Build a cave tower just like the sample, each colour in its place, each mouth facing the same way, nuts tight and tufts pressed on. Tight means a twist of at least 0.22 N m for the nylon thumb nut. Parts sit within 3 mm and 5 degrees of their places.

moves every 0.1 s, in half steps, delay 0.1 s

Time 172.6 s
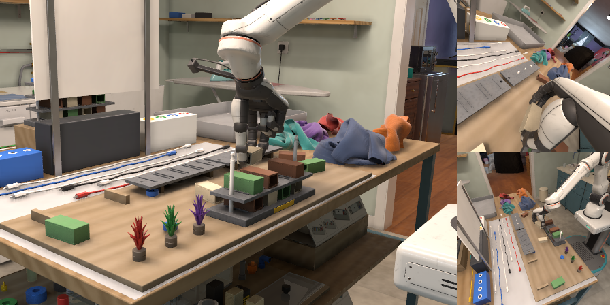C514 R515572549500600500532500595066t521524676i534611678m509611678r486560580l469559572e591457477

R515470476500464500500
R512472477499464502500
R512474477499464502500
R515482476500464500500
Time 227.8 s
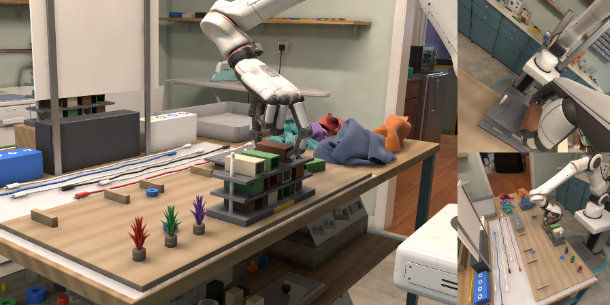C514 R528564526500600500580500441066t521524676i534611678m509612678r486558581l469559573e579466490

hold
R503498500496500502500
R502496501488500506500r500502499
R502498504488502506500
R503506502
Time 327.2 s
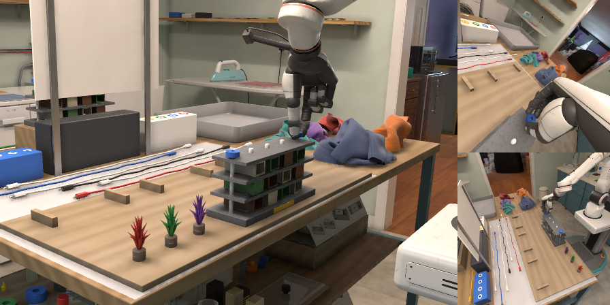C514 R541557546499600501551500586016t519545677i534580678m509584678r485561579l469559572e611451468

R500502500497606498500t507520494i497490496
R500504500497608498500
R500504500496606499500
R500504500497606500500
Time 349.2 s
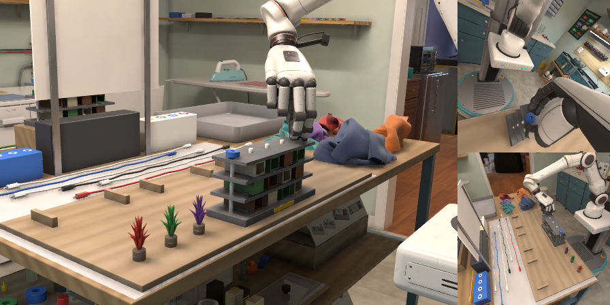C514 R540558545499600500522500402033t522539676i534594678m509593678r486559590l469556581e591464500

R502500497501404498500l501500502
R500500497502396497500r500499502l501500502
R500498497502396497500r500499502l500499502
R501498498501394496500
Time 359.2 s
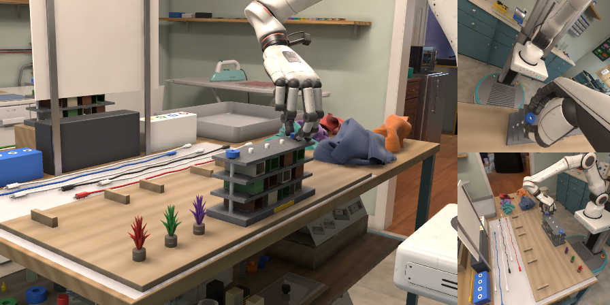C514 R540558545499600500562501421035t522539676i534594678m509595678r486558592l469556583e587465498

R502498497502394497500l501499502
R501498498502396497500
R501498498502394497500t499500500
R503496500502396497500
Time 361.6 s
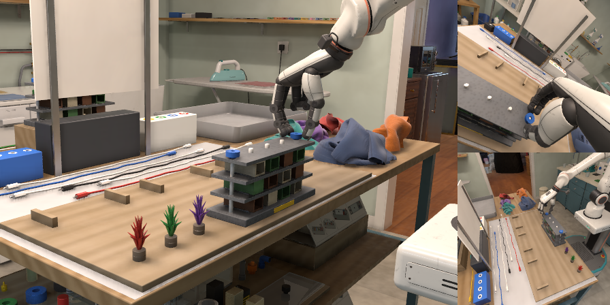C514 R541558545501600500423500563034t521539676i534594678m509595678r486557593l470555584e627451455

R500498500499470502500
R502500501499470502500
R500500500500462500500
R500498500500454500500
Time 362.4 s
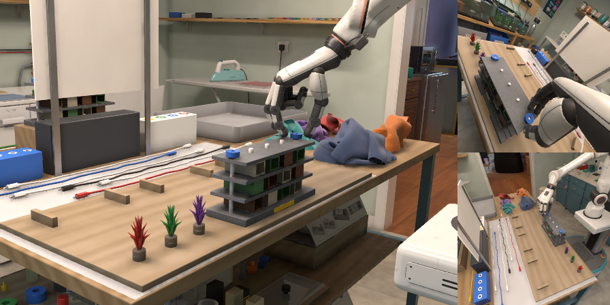C514 R540558545500600501400500500034t521539676i534594678m509595678r486557593l470555584e618450468

R503504500498414499500
R503502500497404498500
R500502500497404498500t500503500i500497500m500496500
R500502500497422498500t500508500i500492500m500491500
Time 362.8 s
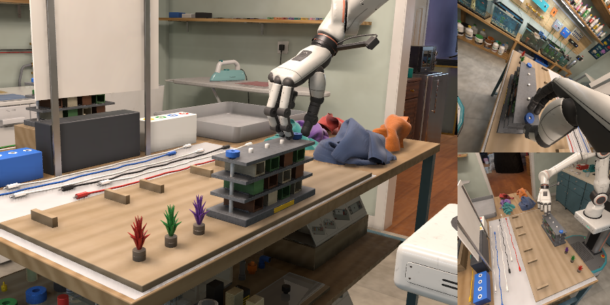C514 R540558545498600502424500435033t521539676i534593678m509594678r486557593l470555584e609454486

R503502500496446495500t500511500i500489500m500488500
R504500498496474495500t500510500i499490500m500494500
Rt500497500i499501500m500495500
R503502500t501505498i499496498m500498499
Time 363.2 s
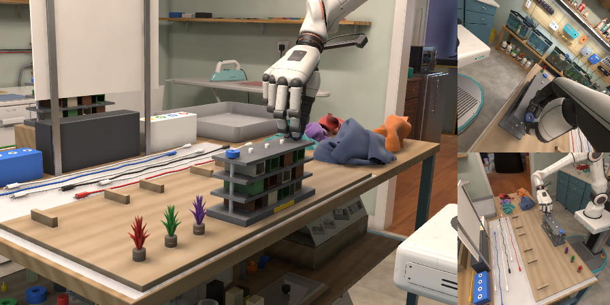C514 R540557545499600500443500418019t521545677i534587679m509584678r486557593l470555584e604457492

Rt502512496i499493497m499495497r500501496l500501497
R503502500500504500500t502519494i498489497m499493496r500500496l501500496
R503500500500518500500t502515496i498491498m500495498r500500496l501501496
R501500498500540500500t502513497i498492498m500496499r500500496l501501496
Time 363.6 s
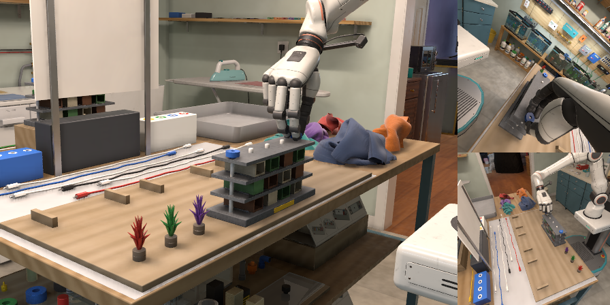C514 R540558545500600500438500422017t520546676i534586678m509582677r486557589l470556581e605457492

R501500498500570500500t502514496i498491497m500495498r500500496
R503500500502592501500t503517496i498490497m499494498r500501496l500501497
R503500500502598501500t503518495r499501496l500501497
R503498500503594502500r499501496l500501497
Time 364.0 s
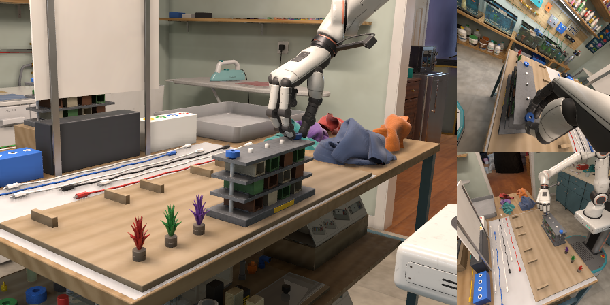C514 R540558545501600498404501473017t520546676i534586678m508582677r486558584l470558576e614452477

R501498498503580502500r500501496l500501497
R501498498503564502500r500501497l500501497
R500498500503558502500
R498500499504552501500m500494497r499502499
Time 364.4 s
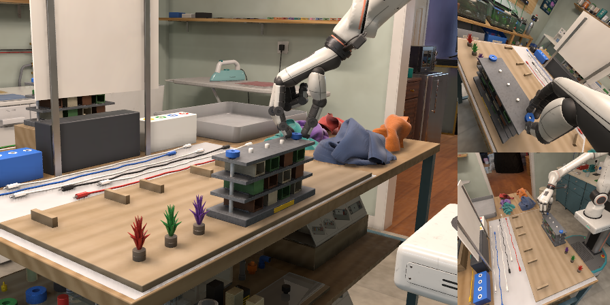C514 R541558545500600498404501526016t520546676i534586678m508582677r486559580l469559573e621450463

R498498499503544500500
R498498499503536500500
R498500499503534500500
R498498499503532500500
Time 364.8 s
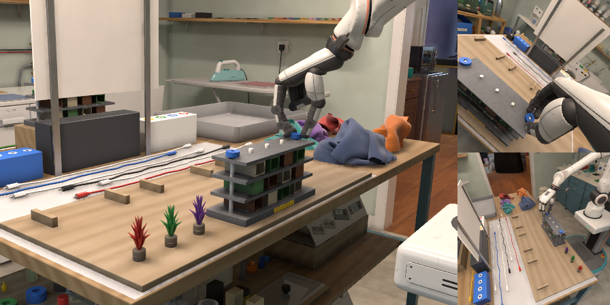C514 R541558545500600499416501554016t519546676i534585678m508582677r485560580l469559572e626450457

R500498500502530501500
R500500500502532501500
R498500499503532500500
R498498499501532498500t505518495m500495498r500501499
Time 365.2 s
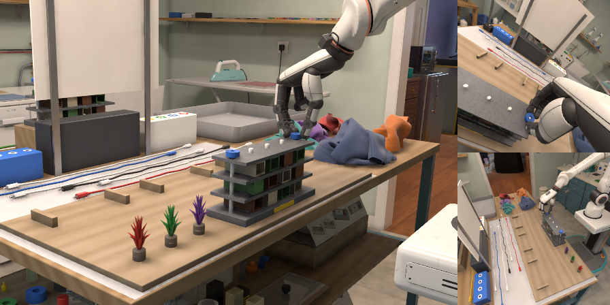C514 R541558545500600499432500573016t519546676i534585678m508582677r485560580l469559572e628451454

R497498500500532500500
R497500500500532500500
R497498500503530500500
R497498500501530498500
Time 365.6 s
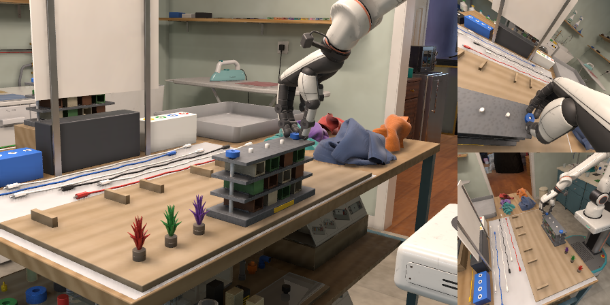C514 R541558545500600499451500587016t519546676i534585678m509582677r486561579l469559572e629451455

R497500500501534498500
R497500500501544498500
R497498500500554500500
R497500500500560500500t506519495
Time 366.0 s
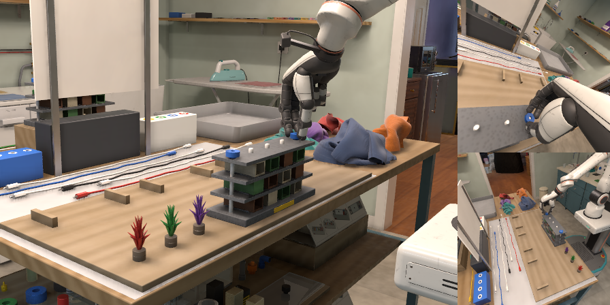C514 R541558545499600499482501598016t519546676i534585678m509582677r486561579l469559572e627450458

R497500500501568498500
R497500500501582498500
R497500500500594497500
R496502502498600499500
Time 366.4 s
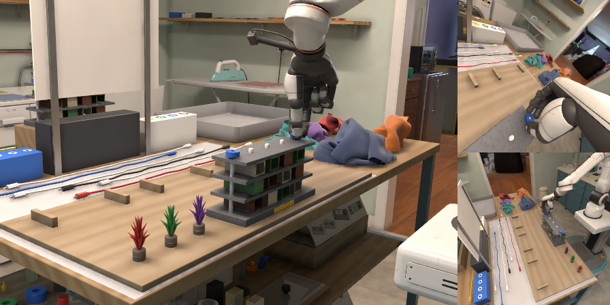C514 R541558545499600500543500590016t519546676i534585678m509582677r486561579l469559572e614451467

R496502502498602499500t507518494i498490496
R499502502498606499500
R499502502497608498500
R499502502497606498500
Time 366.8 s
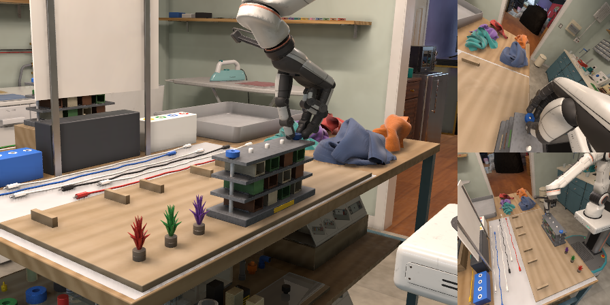C514 R541558545499600501595501532016t519547676i534586678m509583678r486561579l469559572e594456479

R499502502498604499500
R500502503497606500500
R500502503497608500500
R502502501497606500500
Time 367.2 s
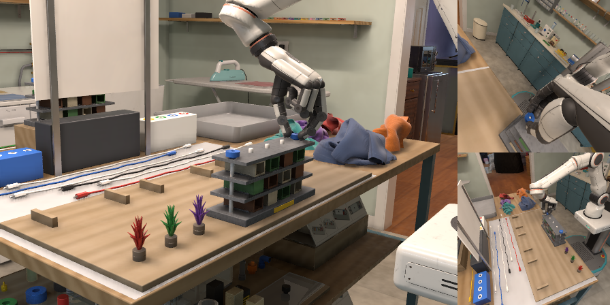C514 R540558545500600501589500454016t519547676i534586678m509583678r486561579l469559572e585464493

R503502502499606502500t509517495m500493497
R503502502499606502500
R504500501498598503500t505511497i499494498m500496498
R504500501498578503500t501502500i500499500m500499500
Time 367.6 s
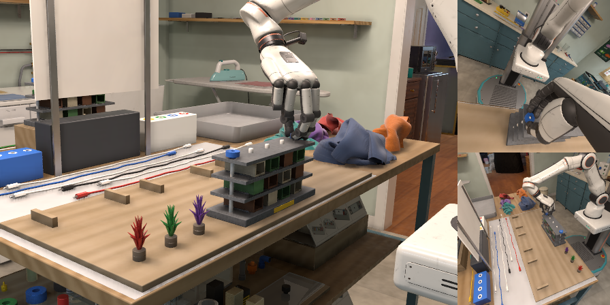C514 R540558545501600500532500405016t518547676i534585678m509584678r486561579l469559572e589465500

R504500501499556504500t501499500i500501500m499500500
R504500501500528503500t503498500i500502500m500501500
Rt503498500i500503500m500502500
Rt502498500i500503500m500503500
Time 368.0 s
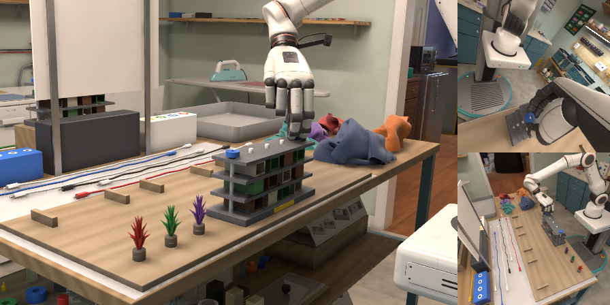C514 R540558545501600500507500400021t518544676i534588678m509585678r486561579l469559572e592464500

Rt502494500i500506500m500510500r500498503l501498503
Rt503494500m500511500r500499505l500498505
R501498498t502497500m500506500r500496507l501496506
R501498498500494500500r500498508l501498507
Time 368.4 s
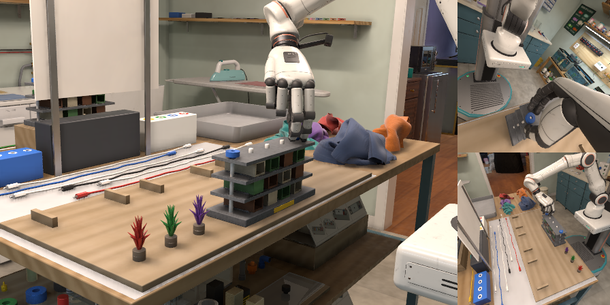C514 R540558545500600500507500400035t521538676i534593678m509596678r486558585l469556577e593464500

R503496500500480500500t501501501m500498500r500499506
R503496500500458500500m500499500r500501505l500501504
R501496498500428500500r500500503l501500502
R500498497501408498500r500500503l501500502
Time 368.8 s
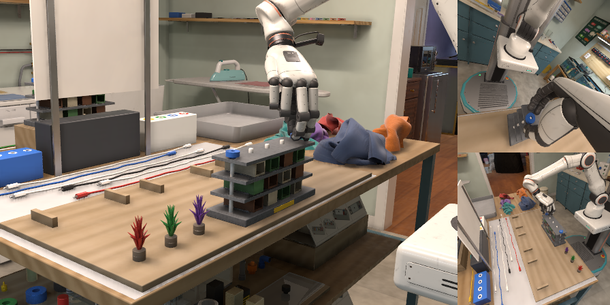C514 R541558545499600500538500408034t521539677i534593678m509594678r486558592l470555583e589465500

R500500497501400498500
R501500498502402497500r500500501
R501498498502400497500
R500498497502398497500
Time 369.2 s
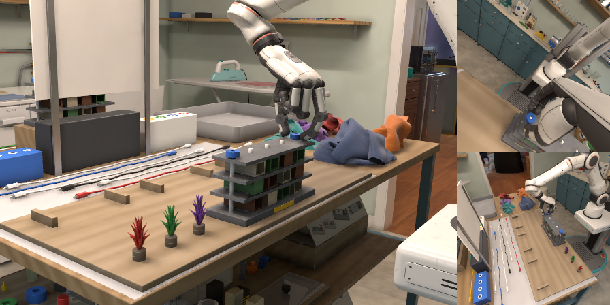C514 R541558545499600500592501460034t521539677i534593678m509594678r486557594l470555584e585463492

R501498498502402497500
R501496498502402497500
R501496498501400498500
R501496498503398500500
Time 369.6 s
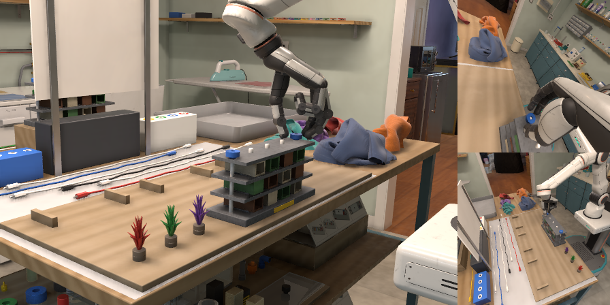C514 R540558545500600499594501535034t521539677i534593678m509594678r486557594l470555584e593456480

R501496498503402500500
R501494498503400500500
R503494500502402501500
R503496500503408502500
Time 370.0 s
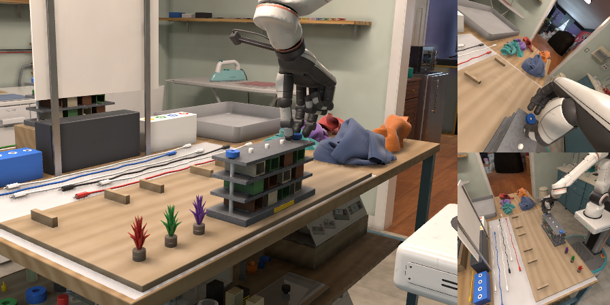C514 R540558545501600499544501590034t521539677i534593678m509594678r486557594l470555584e612451468

R503496500503426502500
R501496498503448502500
R501498498502476501500
R501498498
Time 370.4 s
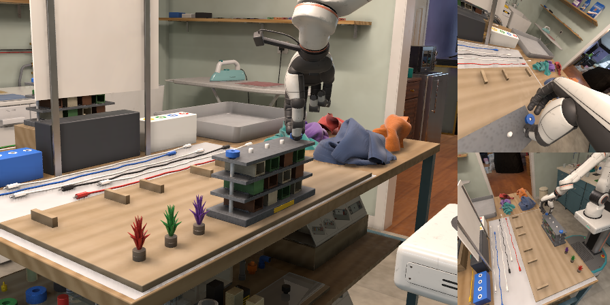C514 R541558545501600500504500600034t521539677i534593678m509594678r486557594l470555584e622450462

hold
hold
R501504498506500502500
R502508497509500502500
R502506497507500500500
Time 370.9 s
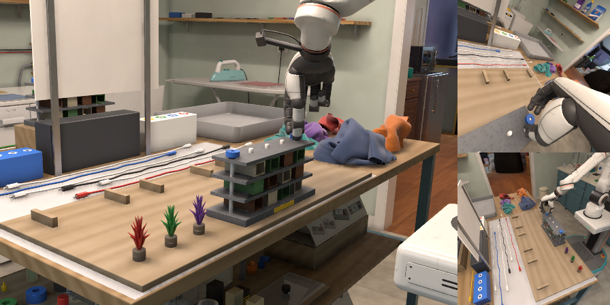C514 R541558545500600503504497600034t521539677i534593678m509594678r486557594l470555584e623450461

hold
Rt500499500
Rt500503500i499498500m500498500
Rt500509500i499493500m500492500
Rt500512500i500489500m500488500
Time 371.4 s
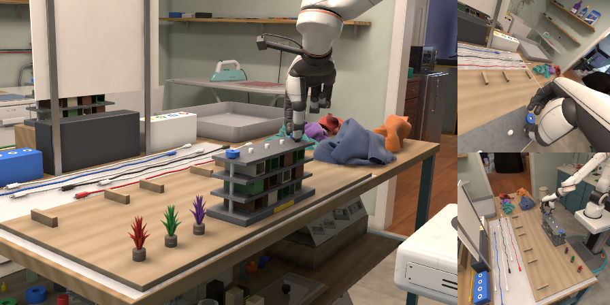C514 R541558545500600505504496600031t521540677i534592678m509593678r486557594l470555584e624450461

Rt500509499i500492500m500493500
Rt500504498i500501499m500500499r500500499
Rt501508497i499501499m500499498r500500496l500501497
Rt501512497i499499499m500497498l501500496
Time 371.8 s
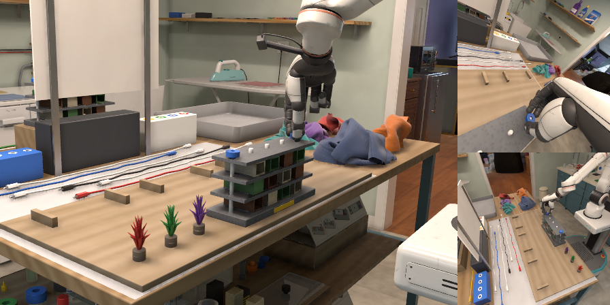C514 R541558545500600504504496600020t521545677i534586677m509587678r486557593l470555584e624450461

Rt501511497r500500496l501501496
Rt501511497i500496499m500495498r500500496l501501496
Rr500500496
Rr500501496l500501497
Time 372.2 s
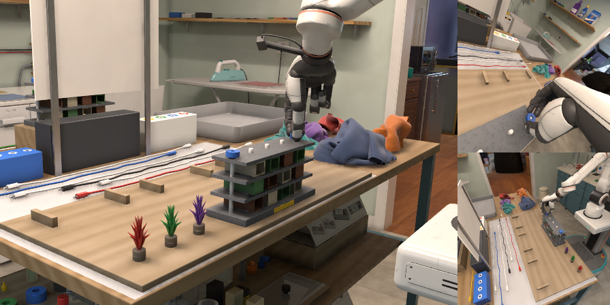C514 R541559545500600504504496600018t522547676i534586677m509587677r486557587l470557578e624450461

Rt501514496i499495499m500494498r500501496l500501497
Rt502523492i498491497m499490496r500501496l500501497
Rt503530489i498488496m499487494r499501497l500501497
R503502502500502500500r499501497
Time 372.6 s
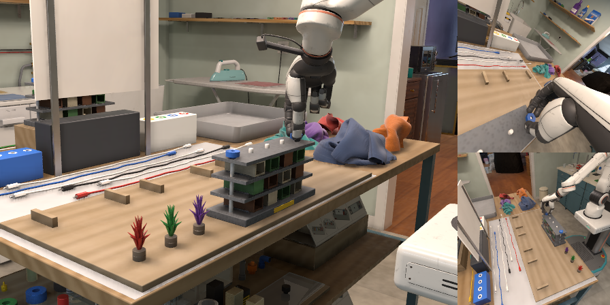C514 R541559545500600504504496600017t521547676i533585677m509586677r486558583l470558575e624450461

R503502502500506500500i498488496m500487495r499502498l500501498
R502502504500518500500r500502498
R500502503501530498500
R500502503501534498500
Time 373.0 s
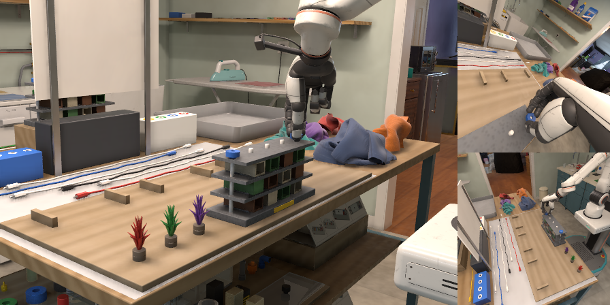C514 R541559545500600505514495599016t520548676i534584677m509586677r486560580l469559572e620450463

R503502502500536500500
R503502502498538499500
R503502502498538499500t507530489r499501499
R503504502498538499500
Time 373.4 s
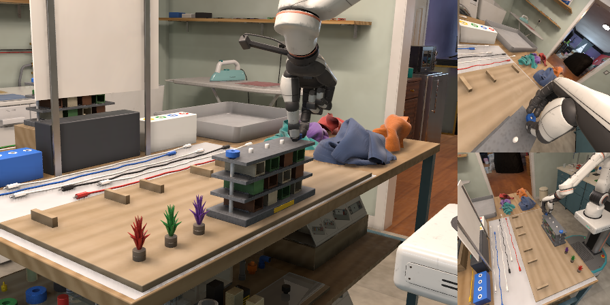C514 R540558545501600505540495592016t518548676i534583677m509586678r486560580l469559572e612451467

R505504504498538499500
R505504504498538499500
R506504502498538499500t509530489m499486493
R506504502498536499500
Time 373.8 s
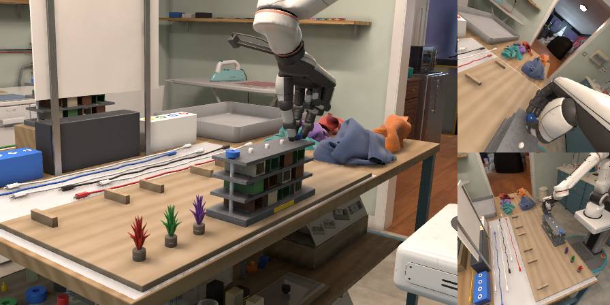C514 R540558545503600504563495577016t518548676i534583677m509586678r485561579l469559572e604452472

R506504502498536499500
R506504502498538499500
R506504502498538499500
R506504502498538499500
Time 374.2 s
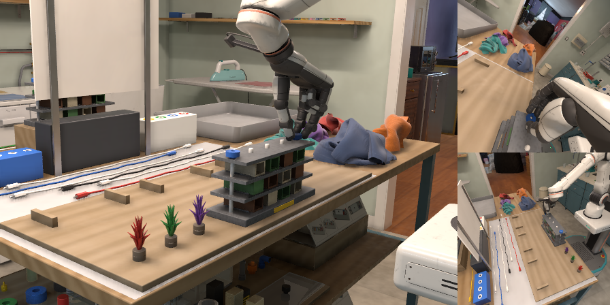C514 R540558545504600503582495557016t519548676i534583677m509586677r485561579l469559572e596455476

R506504502498538499500
R506504502500540500500t510530489
R507504500500540500500
R507504500498538499500
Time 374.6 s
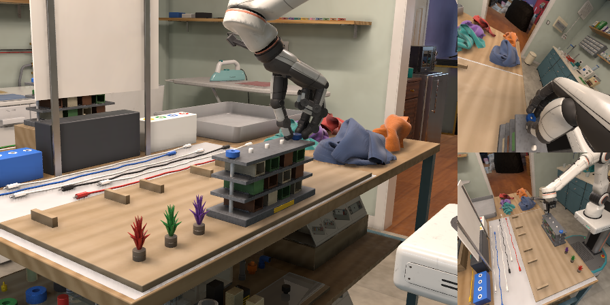C514 R540558545504600502595496532016t519548676i534583677m509586677r485561579l469559572e590458481

R507504500498538499500
R507504500498538499500
R507504500497538500500
R507504500497538500500
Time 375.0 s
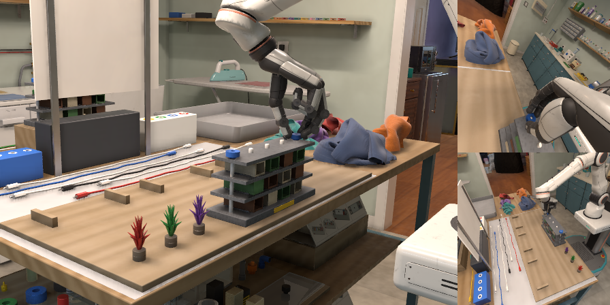C514 R540558545505600501600495505016t519548676i534583677m509586677r485561579l469559572e586461486

R507504500498538499500t511531489i497489496m499487494
R507504500498538499500
R507504498498538499500
R507504498498540499500t516531489m499485494
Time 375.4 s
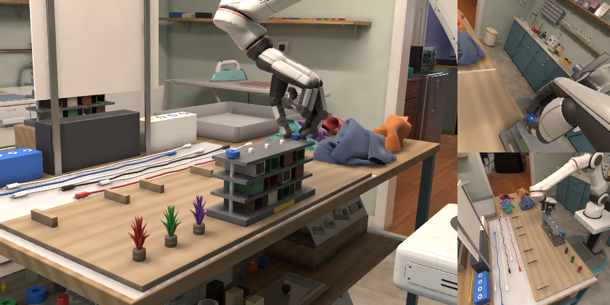C514 R540558546505600500598495479015t515548676i534582676m509586677r485561579l469559572e583464491

R507504498497542500500
R506504495499540502500t521532489i497491497
R506504495499540502500
R507504498498540499500t523532488
